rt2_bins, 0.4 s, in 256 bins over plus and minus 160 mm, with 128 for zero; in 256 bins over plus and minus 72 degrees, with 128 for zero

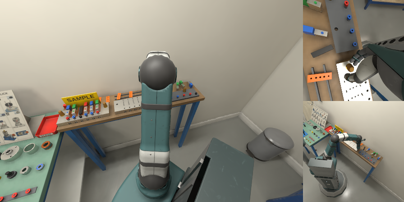R 356 -403 62, 60 0 -80, -80 0 -60, 37, tips 15 21 124, 24 73 125, 7 73 125. Base. Head -53 44. Camera -11 107 600, 43 -57 -69, -80 -60 0

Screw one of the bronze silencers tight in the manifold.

0 129 126 129 128 128 209 158 128 128 128 128 128 128 128 128 128 128 128 128 128 128
